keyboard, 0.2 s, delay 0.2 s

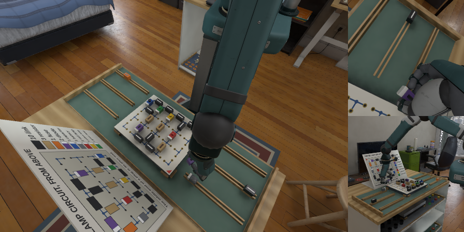R 76 492 188, -36 80 48, 48 60 -64, 11, tips 17 47 120, 22 72 99, 5 75 105. Base. Camera 599, 4 83 56, 100 -5 0

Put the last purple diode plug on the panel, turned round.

> a7 w2 e8 x11
